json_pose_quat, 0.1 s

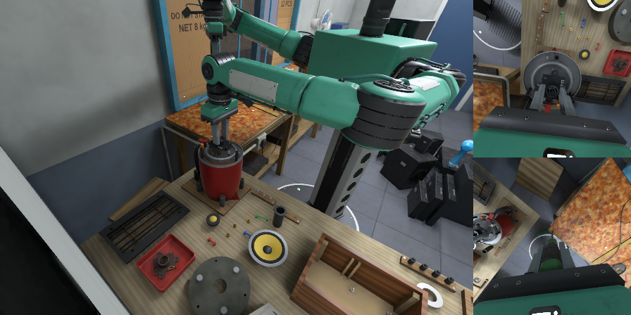R 499 -295 402, 0 -1 -100, -26 -97 1, 29. L 606 -6 241, 0 0 -100, 91 41 0, 29. Base. Camera 837 515 602, -39 -69 -61, -88 46 4
{"right": {"position": [0.499, -0.295, 0.402], "rotation": [0.003, 0.992, -0.129, -0.001], "gripper": 0.029}, "left": {"position": [0.606, -0.006, 0.241], "rotation": [0.000, -0.545, -0.838, 0.001], "gripper": 0.029}, "base": [0.000, 0.000, 0.000]}

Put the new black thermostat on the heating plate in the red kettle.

{"right": {"position": [0.499, -0.296, 0.402], "rotation": [0.002, 0.992, -0.129, -0.001], "gripper": 0.000}, "left": {"position": [0.606, -0.007, 0.238], "rotation": [0.001, -0.532, -0.847, 0.001], "gripper": 0.000}}
